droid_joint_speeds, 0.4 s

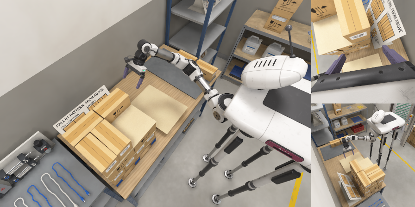R joints 25 101 -57 74 -70 94 -24, 784 224 1281, 6 57 -82, 99 -10 0, 110. Torso joints 687. Base. Camera 239 700 2081, 34 -45 -83, -80 -60 0

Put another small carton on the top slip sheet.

[0.61, -0.20, 0.05, 0.54, -0.18, -0.11, 0.44, 0.00, 0.003, 0.000, 0.000, 0.000]
